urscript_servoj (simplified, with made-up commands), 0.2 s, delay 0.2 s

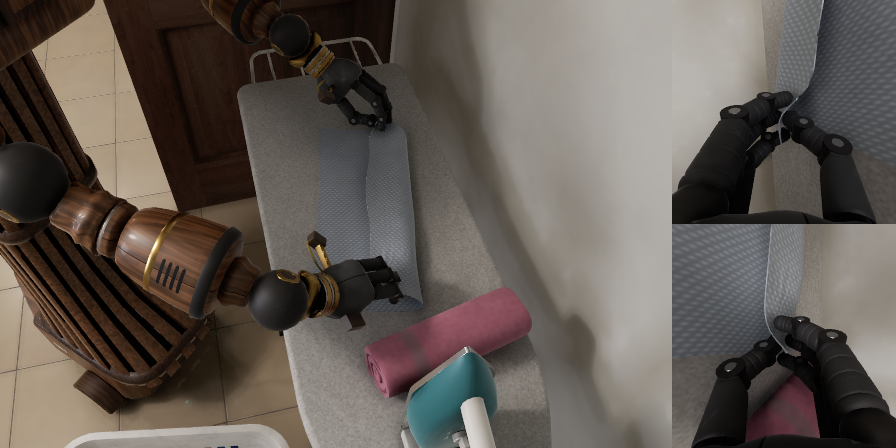R joints 41 -14 37 40 -55 -63, 715 89 931, 32 72 -62, 45 46 76, 0, tips 0 -8 146, 23 -1 145, 0 9 148, -23 -2 144. L joints -19 32 106 6 -31 44, 526 414 929, 82 9 -56, -51 -32 -80, 0, tips 0 7 145, 23 -1 146, 0 -9 148, -23 2 145. Torso joints 905. Camera 885 -338 1719, -31 50 -81, 85 53 0
right: servoj([0.7116, -0.2457, 0.6395, 0.7015, -0.9677, -1.1026])
right: rq_move(255)
right: set_thumb([0.000, -0.008, 0.146])
right: set_index([0.023, -0.001, 0.145])
right: set_middle([0.000, 0.009, 0.148])
right: set_ring([-0.023, -0.002, 0.144])
left: servoj([-0.3402, 0.5568, 1.8510, 0.1043, -0.5485, 0.7714])
left: rq_move(255)
left: set_thumb([0.000, 0.007, 0.145])
left: set_index([0.023, -0.001, 0.146])
left: set_middle([0.000, -0.009, 0.148])
left: set_ring([-0.023, 0.002, 0.145])
set_torso([0.905])

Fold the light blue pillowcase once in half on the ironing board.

right: servoj([0.6724, -0.2239, 0.7449, 0.6255, -1.1846, -0.8753])
right: set_thumb([0.000, 0.003, 0.141])
right: set_index([0.023, -0.002, 0.144])
right: set_middle([0.000, -0.001, 0.145])
right: set_ring([-0.023, -0.002, 0.145])
left: servoj([-0.4104, 0.5310, 1.9750, 0.0796, -0.7165, 0.8172])
left: set_thumb([0.000, 0.000, 0.142])
left: set_index([0.023, 0.001, 0.144])
left: set_middle([0.000, 0.000, 0.145])
left: set_ring([-0.023, 0.003, 0.144])
